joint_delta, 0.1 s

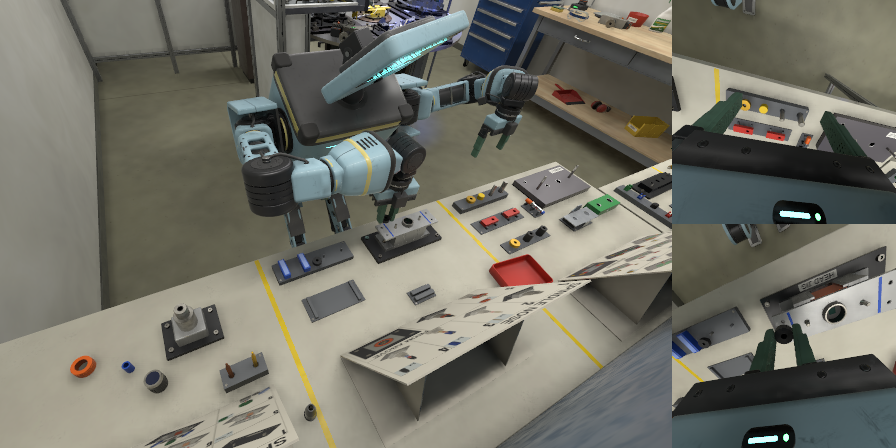R joints 138 16 -90 110 -73 89 -77, 395 -9 119, 0 -1 -100, 17 99 -1, 24. L joints 132 98 -72 128 109 -114 35, 300 454 161, 0 -1 -100, -1 100 -1, 110. Torso joints 358. Base. Camera 844 -456 734, -57 37 -73, 46 88 8

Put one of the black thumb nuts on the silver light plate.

R498415520410500519346476 L501500501499501500500500 B500500500
